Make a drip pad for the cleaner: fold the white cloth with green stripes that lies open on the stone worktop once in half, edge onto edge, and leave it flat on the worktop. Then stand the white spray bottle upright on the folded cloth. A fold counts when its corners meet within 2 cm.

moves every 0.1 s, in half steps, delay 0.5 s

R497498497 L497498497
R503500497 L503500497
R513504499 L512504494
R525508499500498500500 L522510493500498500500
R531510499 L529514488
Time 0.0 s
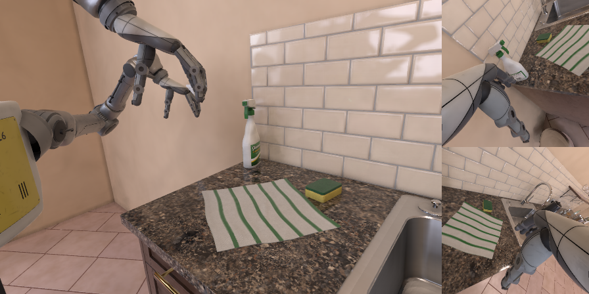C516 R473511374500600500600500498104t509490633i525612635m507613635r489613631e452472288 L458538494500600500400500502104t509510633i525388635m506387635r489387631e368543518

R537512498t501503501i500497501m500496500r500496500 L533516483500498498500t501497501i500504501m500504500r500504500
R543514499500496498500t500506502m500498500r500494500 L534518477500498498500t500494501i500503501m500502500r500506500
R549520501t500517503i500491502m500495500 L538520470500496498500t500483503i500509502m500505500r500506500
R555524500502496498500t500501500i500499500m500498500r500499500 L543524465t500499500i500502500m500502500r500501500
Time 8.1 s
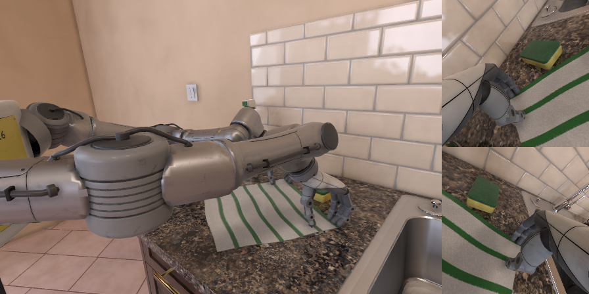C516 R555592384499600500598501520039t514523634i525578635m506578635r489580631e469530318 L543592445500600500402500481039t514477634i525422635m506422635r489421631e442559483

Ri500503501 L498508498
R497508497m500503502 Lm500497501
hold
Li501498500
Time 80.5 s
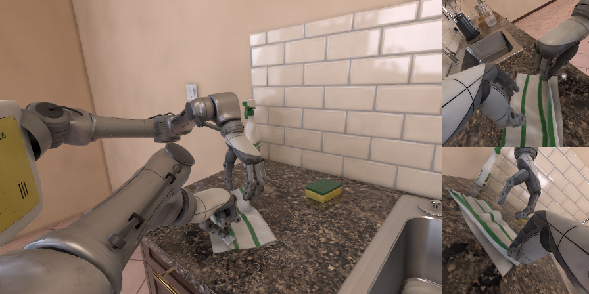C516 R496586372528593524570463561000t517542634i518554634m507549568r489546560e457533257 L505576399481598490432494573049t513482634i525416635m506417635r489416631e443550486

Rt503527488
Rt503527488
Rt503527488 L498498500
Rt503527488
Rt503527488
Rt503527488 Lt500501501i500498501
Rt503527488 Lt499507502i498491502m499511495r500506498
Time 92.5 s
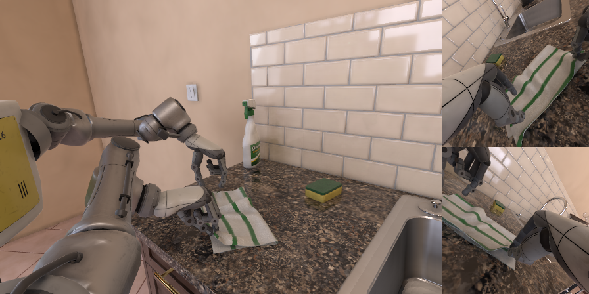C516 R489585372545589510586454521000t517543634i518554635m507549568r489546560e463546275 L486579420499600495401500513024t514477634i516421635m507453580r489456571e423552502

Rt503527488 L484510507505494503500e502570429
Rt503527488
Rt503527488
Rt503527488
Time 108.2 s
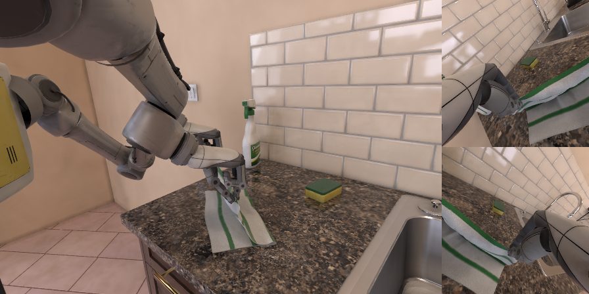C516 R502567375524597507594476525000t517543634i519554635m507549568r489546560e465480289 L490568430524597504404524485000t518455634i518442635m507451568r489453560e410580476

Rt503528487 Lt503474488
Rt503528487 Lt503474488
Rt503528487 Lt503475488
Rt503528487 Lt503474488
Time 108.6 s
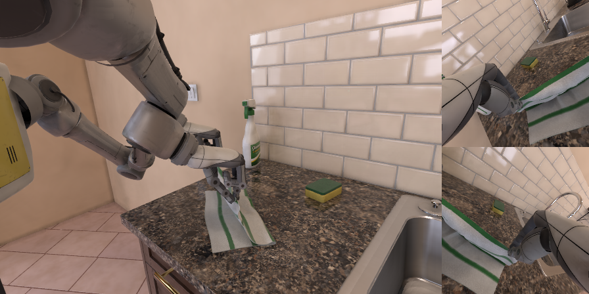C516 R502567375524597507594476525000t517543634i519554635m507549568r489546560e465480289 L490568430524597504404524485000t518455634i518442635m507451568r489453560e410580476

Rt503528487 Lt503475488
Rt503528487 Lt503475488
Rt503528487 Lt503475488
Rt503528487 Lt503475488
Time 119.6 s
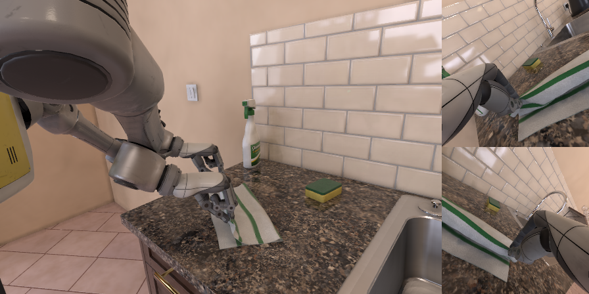C516 R497580375540592506591460514000t517543634i518555635m507549568r489546560e469491301 L491581433542590506411543487000t518454633i518442636m507451568r489453560e394574491

R504488499500500502500t503527488 L504488501499500504500t503475488e521486509
R510472500498500508500t503527488e495468493 L512472503498502510500t503475488
R518462502497500512500t503527487 L520462500496502516500t503475488
R522460503499500514500t503527487 L522460501498500516500t503475488
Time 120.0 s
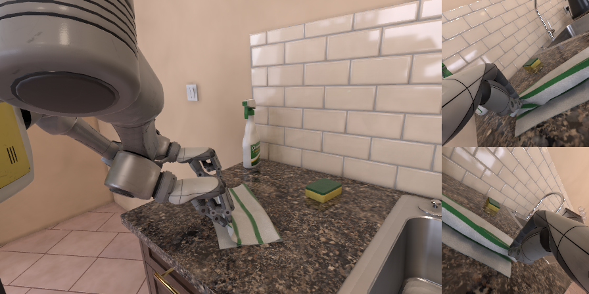C516 R496582375543590506589457513000t517543634i518555635m507549568r489546560e469494302 L490583432545589506412546487000t518454633i518442636m507451568r489453560e391576490

R526460502498500516500t503527487 L526462502499500514500t503475488
R530458503498500516500t503527488 L530460503499500514500t503475488
R532460503499500514500t503527488 L532460503499500514500t503475488
R536460504499500512500t503527488 L534462506499500514500t503475488
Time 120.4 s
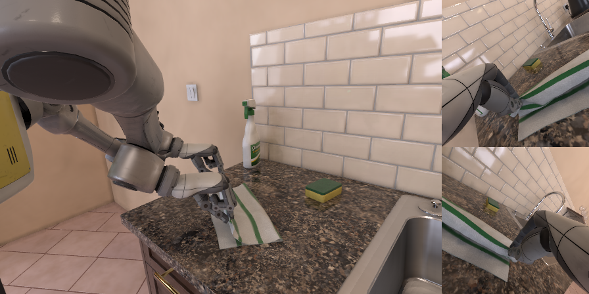C516 R498578375539592505591460513000t517543634i518555635m507549568r489546560e469491301 L492579433541591505410541487000t518454633i518442636m507451568r489453560e394573492

R538462502499500512500t503528487 L536464506499500512500t503475488
R542464503499500512500t503528487 L538462504497500512500t503475488
R544468504499498512500t503528487 L540464503498500510500t503475488
R544470504500498510500t503527487 L541466501498500510500t503475488
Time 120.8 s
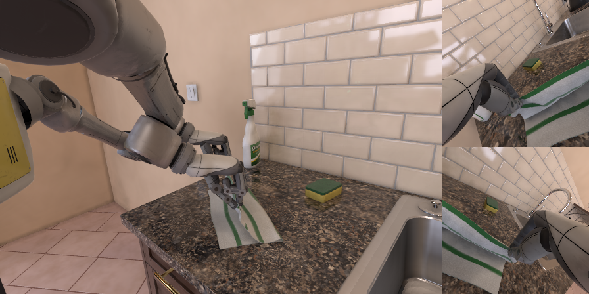C516 R504571376529596504595471513000t517543634i518555635m507549568r489546560e467482298 L498572434531595504406531487000t518454633i518442636m507451568r489453560e406567492

R544472504500500508500t503527487 L540470503500500508500t503475488
R544474506501500506500t503527487 L542470503501500506500t503475488
R546478506499500506500t503527488 L544476504499500506500t503475488
R546482506499500506500t503527488 L544480504499500506500t503475488
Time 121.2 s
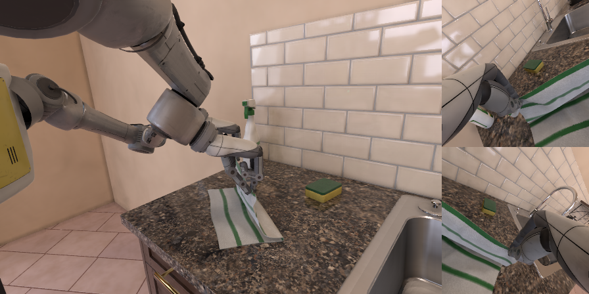C516 R512563378520598503597480513000t517543634i518555635m507549568r489546560e465478296 L506565435521598502403522487000t518454633i518442636m507451568r489453560e417560491

R544490504t503527488 L540488505t503475488
R540496503502500502500t503528487 L536498502500500502500t503475488
R528504502t503527488 L525510499t503475488
R515512499t503527488 L511522498t503475488
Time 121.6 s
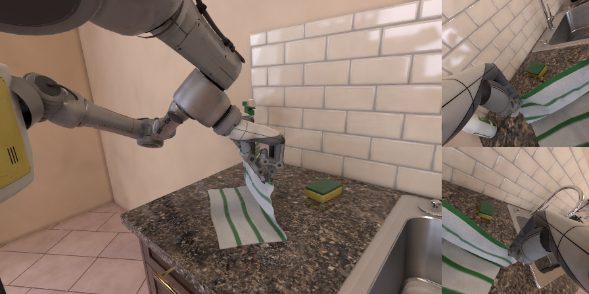C516 R522558379514599502598486514000t517543634i518555635m507549568r489546560e465477297 L515559436515599502402515487000t518454633i518442636m507451568r489453560e427554489

R493518496t503527488 L492524498t503475488
R473518494501500496500t503527488 L474522496501500496500t503475488e482514508
R461514493t503527487 L462516494t503475488
R455510492501500494500t503527487 L454512494501500496500t503475488
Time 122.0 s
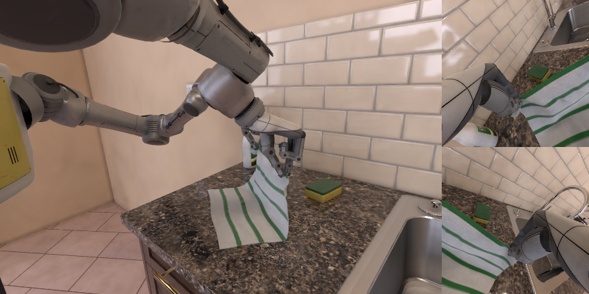C516 R532557380510599501599490514000t517544634i518555635m507549568r489546560e466480300 L524558437512599501402512487000t518454633i518442636m507451568r489453560e433550485

R455510492499500494500t503528487 L455510492501500494500t503475488
R457512492499500494500t503527487 L459512493502500492500t503475488
R459516493502500492500t503527487 L462514494502500492500t503475488
R459520493502500492500t503528488 L462518494500500492500t503475488
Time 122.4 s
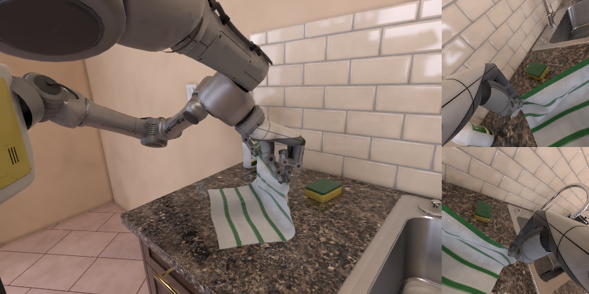C516 R530561380511599502598488514000t517543634i518555635m507549568r489546560e467482300 L522564437513599502402513487000t518454633i518442636m507451568r489453560e431553486

R459524491500500490500t503527488 L462522494500500492500t503475488
R461528491500500490500t503527488 L464524494502500490500t503475488
R462530494500500490500t503528487 L464524494503500488500t503475488
R462530494503500488500t503529487 L465524492503500488500t503475488
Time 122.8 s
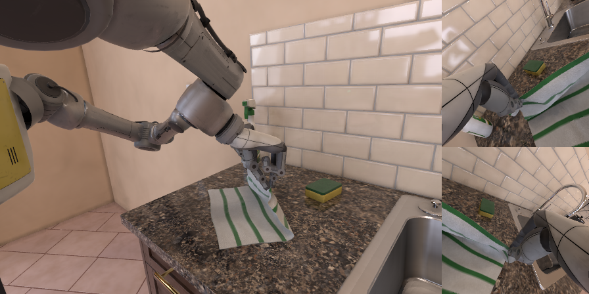C516 R521563379516599502598484514000t517543634i518555635m507549568r489546560e466480298 L513566436518598502403518487000t518454633i518442636m507451568r489453560e424557489

R462528494503502486500t503528487 L467524493503500488500t502475488
R464528494501502486500t503528487 L467524493503500486500t502475488i505528486e458522503
R464528494501500486500t503528487 L467524493501500486500t502475488
R466530494501500486500t503529487 L468524495501500486500t502475489
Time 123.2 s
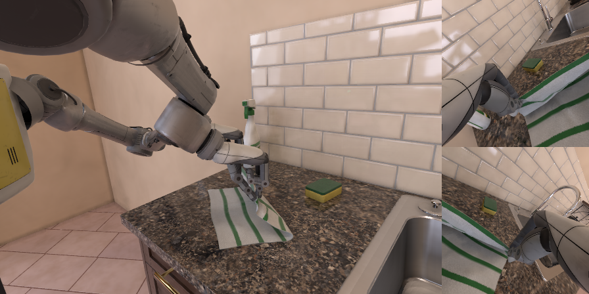C516 R513569378523597503596477514000t517542634i518554635m507549568r489546560e466481297 L506571435525597503404525487000t518454633i518442636m507451568r489453560e416562490

R466528494502500484500t503528487 L471526493501500486500t502475489
R468526495502500484500t503529487 L473524494504500484500t502475489
R470524495503500488500t503529487 L477522495503500488500t502475488
R474522496t503529487 L480520496t502475488
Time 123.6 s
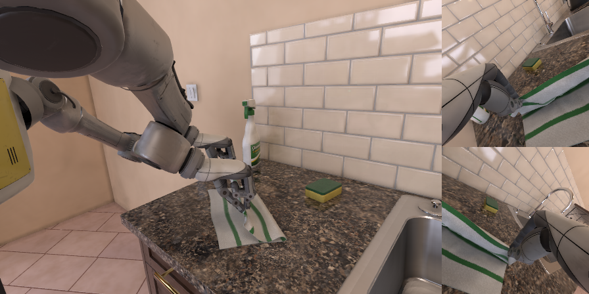C516 R507575377532594505594467513000t517542634i518554635m507549568r489546560e467485299 L500576434534594505407534487000t518454633i518442636m507451568r489453560e407568491

R482516496t503529487 L486514497t502475488
R490508498t503529487 Lt502475488
Rt503529487 L497500497t502475488
Rt503529487 Lt503475488
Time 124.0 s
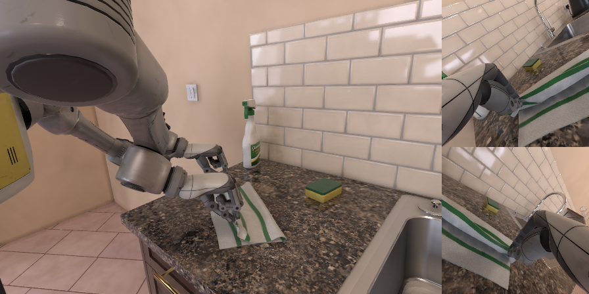C516 R500581376542590506590457513000t517542634i518554635m507549568r489546560e469491302 L494581433544590506411544488000t518453633i518441636m507451568r489453560e396574491

Rt503529487 Lt503475488
Rt503529487 Lt503475488
Rt503529487 Lt503475488
Rt503529487 Lt503475488
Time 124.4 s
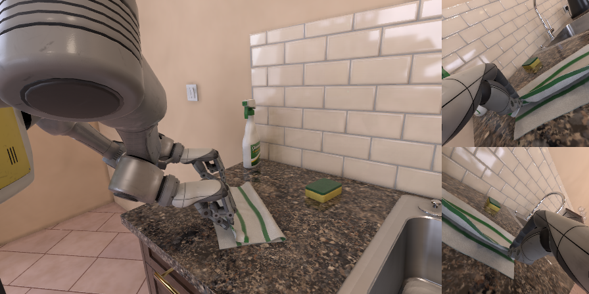C516 R497584376543590507589456513000t517542634i518554635m507549568r489546560e469495304 L493584433545589506412545488000t518453633i518442636m507451568r489453560e392576490

Rt503529487 Lt503475488
Rt503529487 Lt503475488
Rt503529487 Lt503475488
Rt503529487 Lt503475488
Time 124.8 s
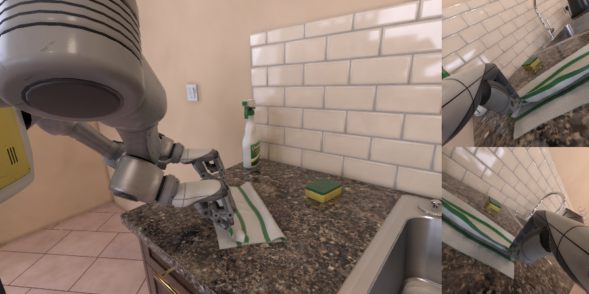C516 R497584376543590506589456513000t517542634i518554635m507549568r489546560e469495304 L492584433545589506412545488000t518453633i518441636m507451568r489453560e392576490

Rt503529487 Lt503475488
Rt503529487 Lt503475488
Rt503529487 Lt503475488
Rt503529487 Lt503475488
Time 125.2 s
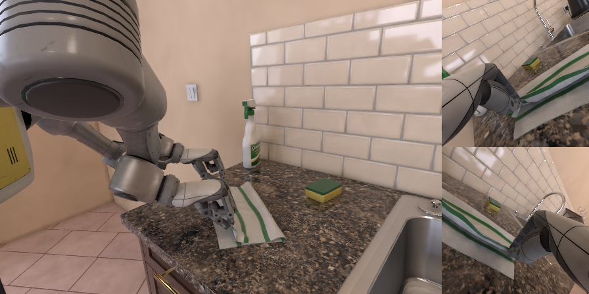C516 R497584376543590506589456513000t517542634i518554635m507549568r489546560e469495304 L492584433545589506412545488000t518453633i518442636m507451568r489453560e392576490

Rt503529487 Lt503475488
Rt503529487 Lt503475488
Rt503529487 Lt503475488
Rt503529487 Lt503475488
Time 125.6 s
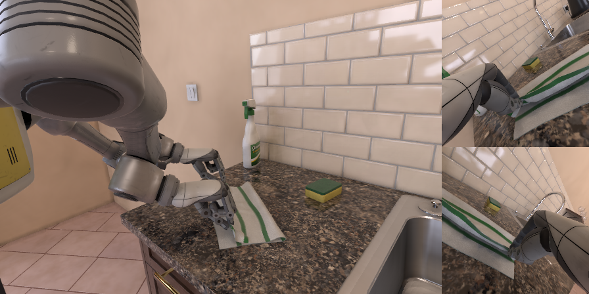C516 R497584376543590506589456513000t517542634i518554635m507549568r489546560e469495304 L492584433545589506412545488000t518453633i518442636m507451568r489453560e392576490

Rt503529487 Lt503475488
Rt503529487 Lt503475488
Rt503529487 Lt503475488
Rt503529487 Lt503475488
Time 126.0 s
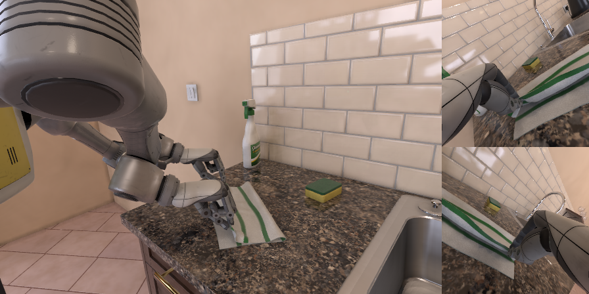C516 R497584376543590506589456513000t517542634i518554635m507549568r489546560e469495304 L492584433545589506412545488000t518453633i518442636m507451568r489453560e392576490

Rt503529487 Lt503475488
Rt503529487 Lt503475488
Rt503529487 Lt503475488
R497500497t503529487 L498500498t503475488
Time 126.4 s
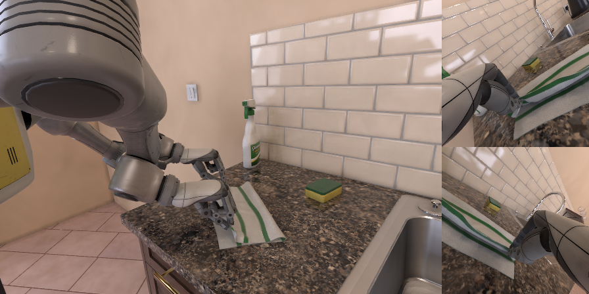C516 R497584376543590506589456513000t517542634i518554635m507549568r489546560e469495304 L492584433545589506412545488000t518453633i518442636m507451568r489453560e392576490

R493504496501500496500t503529487 L494504499501500496500t503475488
R487510495501500494500t503529487 L490510498501500494500t503475488
R483512494499500494500t503529487 L488512497501500494500t503475488
R483512494499500494500t503529487 L486512497501500494500t503475488
R485510493501502494500t503529487 L488512497501500494500t503475488
R485510493501502496500t503529487 L491510496499500494500t503475488e484504498
R489508495499500496500t503529487 L490508498t503475488
R490506498t503529487 L492504498501500496500t503475488
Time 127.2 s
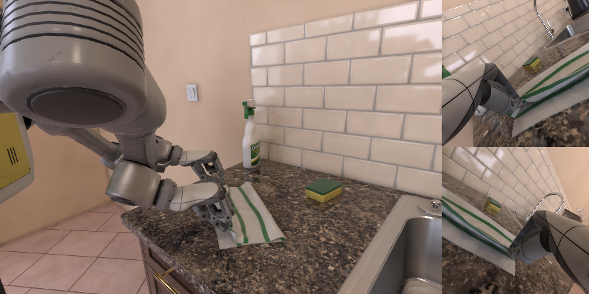C516 R496586376546589507588454512000t517542634i518554635m507549568r489546560e469496304 L492586433547588506413547488000t518453633i518442636m507451568r489453560e390577490

R494502499500500498500t503529487 Lt503475488
R497500497t503530487 Lt503475488
Rt503530487 Lt503475488
Rt503529487 Lt503475488
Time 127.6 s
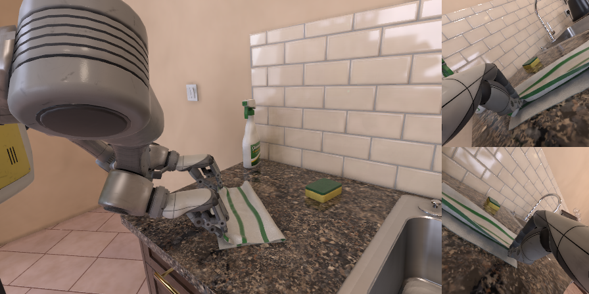C516 R493588375549587506586451512000t517541635i518553635m507549568r489546560e469500306 L490588433550586506415551488000t518453633i518442636m507451568r489453560e385578489

Rt503530487 Lt503475488
Rt503530487 Lt503475488
Rt503530487 Lt503475488
Rt503530487 Lt503475488
Rt503530487 Lt503475488
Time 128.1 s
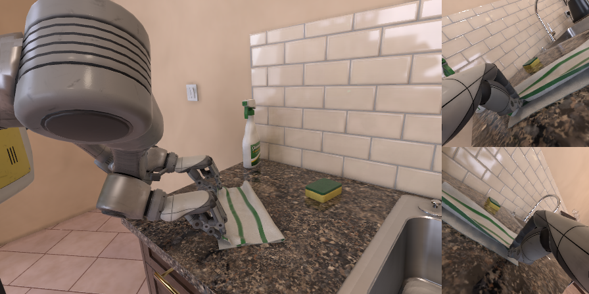C516 R493589375550586506586450512000t517541635i518553635m507549568r489546560e470501307 L489589433551586507415552488000t518453634i518442636m507451568r489453560e384579489

Rt503530487e500494510 L497498497501496496500t503475488
R498498500501500496500t503530487 L495498497502490490500t503475488e494520480
Rt503530487e498488518 L495500497503486486500t503475488e492532472
R498498498t503530487e498484520 L497500497504486484500t503475488
Rt503527488i504477488m500500501e498482516 L497496497503488486500t502477489i504526487m500500501r500501501
R498498498t501516494i502489495m500499505r500499504 Lt500489495i502515493m500500503r500502504
Rt500502498i499504499m500498509r500498508 Lt499504499i500500498m500503507r500503507
Rt499495500i498511501m500499511r500499508 Lt499510501i499494500m500502510r500501506
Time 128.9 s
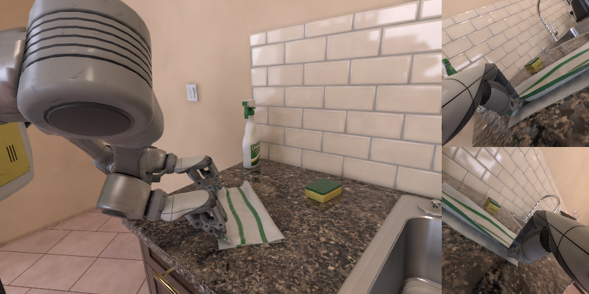C516 R493589375551586507585449512000t517541635i518553635m507549568r489546560e469500308 L489589433554584509417554486000t518453633i518442636m507451568r489453560e383580487

Rt499494500i498511501r500499506 Lt498510501i499493500r500501506
Rt499494501i499509501m500500502r500499504 Lt499508501m500499505r500501505
Rt500498500i500503500m500500501 Lt500503500i500498500
Ri500499500 Lt500499500
